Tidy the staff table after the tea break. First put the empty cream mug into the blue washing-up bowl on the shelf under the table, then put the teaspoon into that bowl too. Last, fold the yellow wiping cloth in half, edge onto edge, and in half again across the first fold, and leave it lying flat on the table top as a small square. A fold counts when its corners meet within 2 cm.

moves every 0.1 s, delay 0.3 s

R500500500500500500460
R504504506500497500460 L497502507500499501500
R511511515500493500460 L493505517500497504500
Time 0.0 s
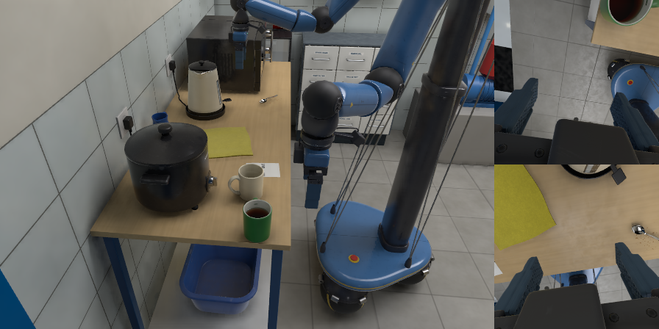C535 R492627608500600500510500599094e570586614 L534635415500600500510500599094e586594474

R517518525500488500500 L489509528499496506500
R521523532500485500460 L486512537499495508500
R524526536500483500464 L484514542499494509500
R524527536500483500500 L483515543499493510500
R524527535500483500500 L482515542500493510500
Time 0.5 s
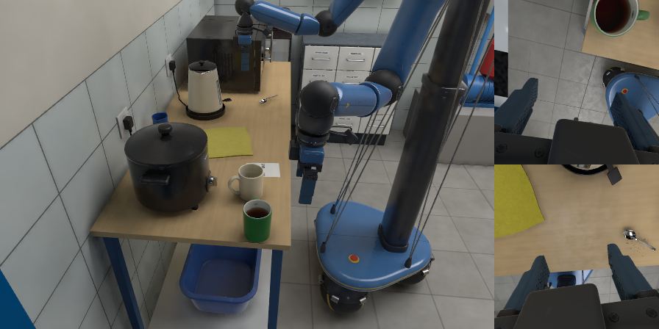C535 R498633616500600500497500600069e575590617 L530639424493600499505501600094e589597479

R524527535500482500500 L483515541500493509500
R524526534500482500500 L483514541499494509500
R524526535501483500500 L482514542499494510500
R524526536501483500500 L483514542500494510500
R524527536500483500500 L483514542500494510500
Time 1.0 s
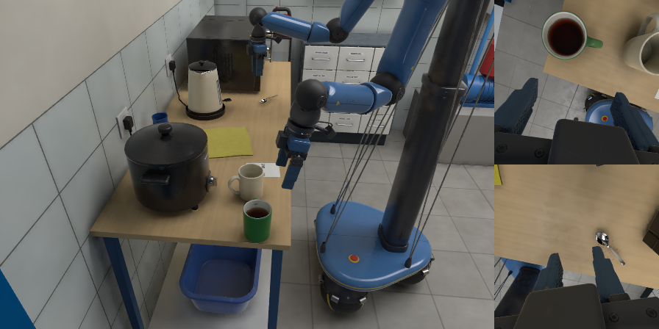C535 R511648636500600499464501593040e589599624 L521647448476597495492503600094e598605495

R524527535500483500500 L483514541499493510500
R523526534501483500500 L484514541499493509500
R520522530501485500500 L486512535500495508500
R516517523500488500500 L489509525500497506500
R510510513500493500500 L494505514500498504500
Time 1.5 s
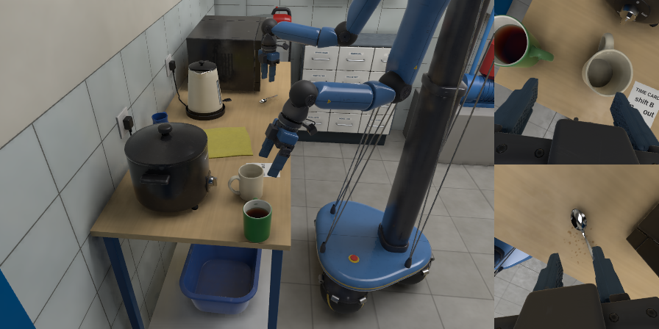C535 R525663655500600499435500576040e599603629 L512655471460591490479502598094e608608506

L498502506
R500500501
L500500499
hold
hold
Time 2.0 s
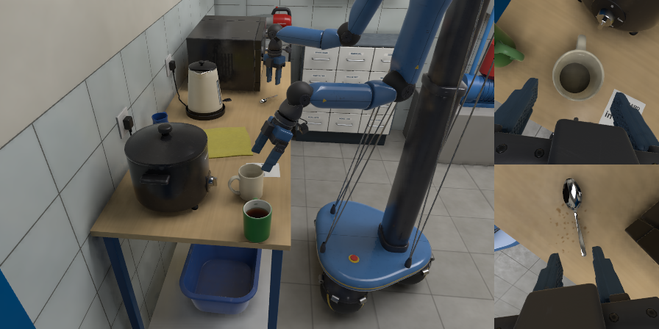C535 R531670664500600499425501566040e603604631 L508658481454588487474500597094e612609509

R498508499 L496510499
R496517498501499500500 L492520498
R495524497 L490523497
R495526498 L489523497
R496523499500500501500 L489521497
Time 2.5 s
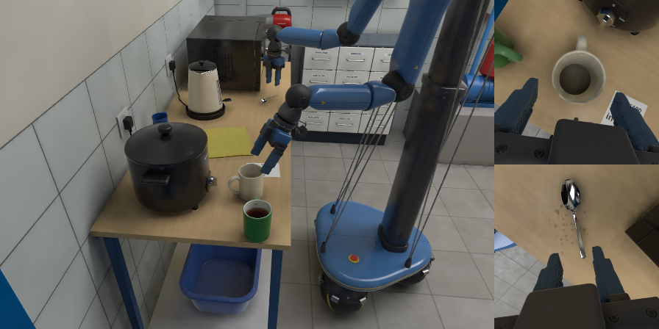C535 R530672664500600500425500566040e603604631 L507661481454588488474500597094e611609509

R498518499 L490520498
R500515500 L491518498
R500513500 L493516498
R500507500 L495509498
R500502500
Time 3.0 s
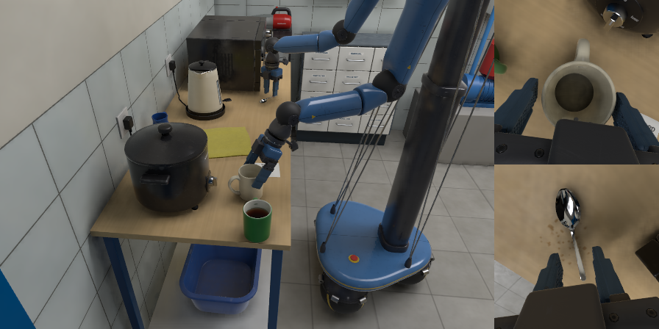C535 R528685663500600500424500565040e599602633 L500674479454588488474500597094e604608507

hold
L501499500
hold
hold
R501501500
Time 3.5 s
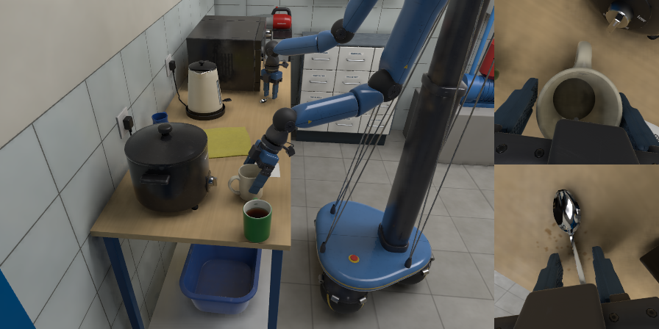C535 R528688663500600500424499565040e597602633 L499677479454588488474500597094e601607506

R500503500
R500504500
R500504500
R500505500
R500505500
R500504500
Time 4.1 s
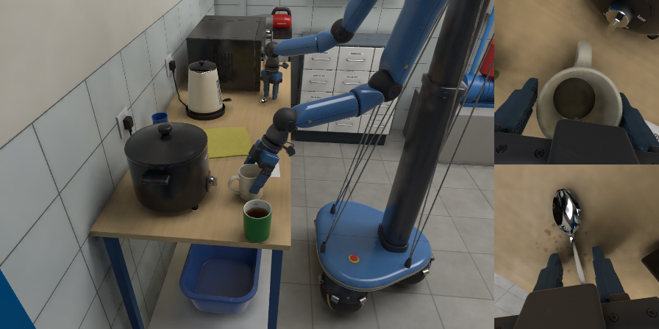C535 R528689663500600500424499565040e597601633 L499677479454588488474500597094e601607506

R500500500
hold
hold
hold
hold
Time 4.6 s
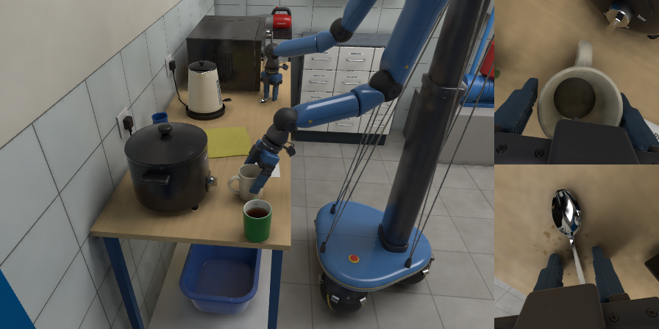C535 R528690663500600500424500565040e596601634 L499677478454588488474500597094e601607506

hold
R500499500
R500499500500499500460 L500500500500500500460
L500500500500500500460
R500499500500500500500 L500500500500500500460
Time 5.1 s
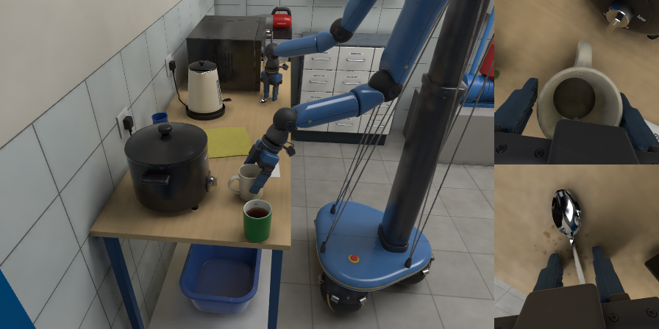C535 R528690663500600500424500565040e596601634 L499677479454588488474500597094e601607506

hold
L501499500500500500460
L500499500500500500490
L500499500500500500490
L500499500500500500490
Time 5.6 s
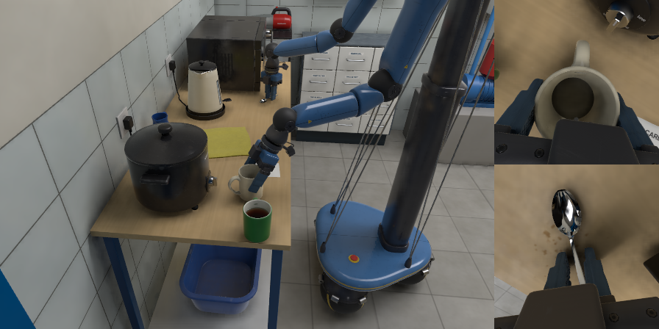C535 R528690663500600500424500565015e596601634 L499677479454588487474500597083e601607506

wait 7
L500498500
hold
hold
hold
R504488497 L504487498
R508474493500498500500 L508474496
R515465487500494501500 L515465493500498501500
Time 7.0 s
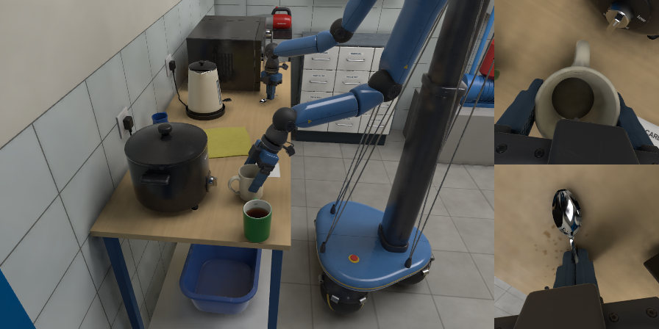C535 R528690663500600500424500565006e596601634 L499677479454588488474500597083e601607506

R520461482501490501500 L521459489500496500500
R524464478501487501500 L526459486500494500500
R525469477501484502500 L529462484500493500500
R524472477501483502500 L530465483500492500500
R524472477501482502500 L530466482500491500500
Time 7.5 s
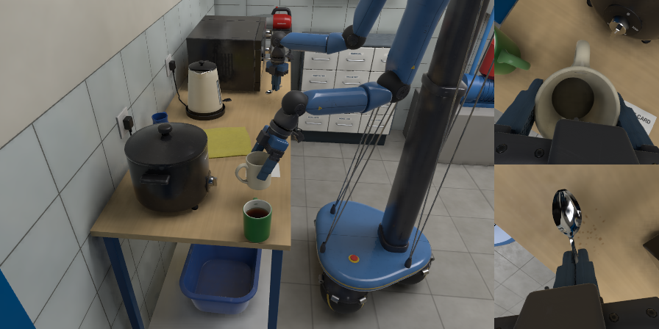C535 R534674657498600502417497556006e608606628 L506660474454588486470500595083e608609507

R524472477501482502500 L531466482500491500500
R525472477501483502500 L531466482500491500500
R525472477501483501500 L532466482499491500500
R525472477501483501500 L532465482499491500500
R524472477501482502500 L532465482500491500500
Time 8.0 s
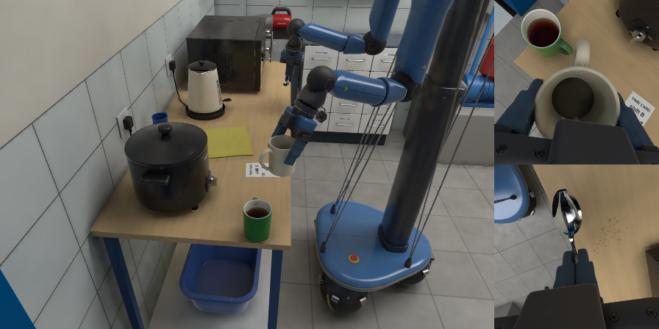C535 R548658644492600503404492526006e627609620 L523641465457588479456499590083e618609510

R524472477501482502500 L531466482500491500500
R524472477501483502500 L531466482500492500500
R523473477501483502500 L530467483500492500500
R519478481501486501500 L525473486499493500500
R514485487500490501500 L517481490499495500500
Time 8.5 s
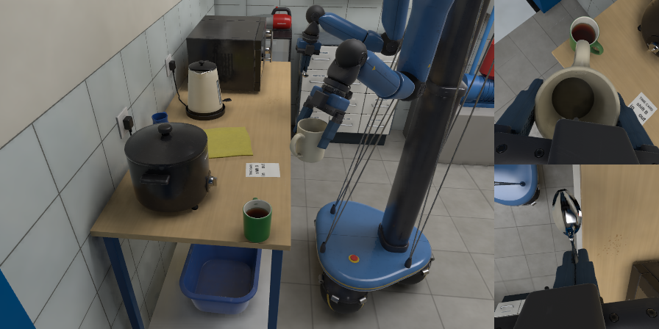C535 R561642631488599503401488494006e642609617 L540623455461588472441499581083e621609512

R507492494 L508490495500497500500
R502498499500499500500
R500500500 L500499500
hold
R500500500
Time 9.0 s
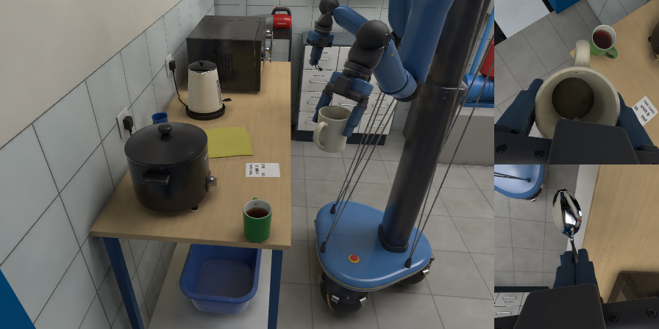C535 R568633624485599501404486475006e650607617 L550612449463588469434499575083e619609510

R500502500 L501500500
R501504500e499505500 L501503500e500505500
R501507500e499509500 L500507501e499509499
R500511500e499512500 L500510501e499512499
R499514501e499514500 L500513500e500514500
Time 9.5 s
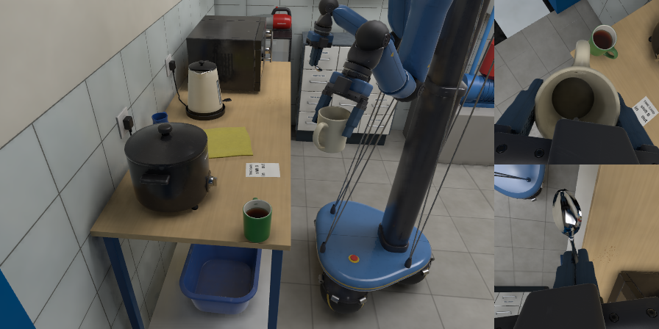C535 R568634624485599502404486475006e650607617 L550613449463588469434499575083e619609510

R500517501e499517500 L500516500e500517500
R501519500e500519500 L500518500e500519500
R501522500e501520500 L501521500e501520501
R500525500e502520500 L501524501e503520502
R500523500e501520500 L500522501e502520502
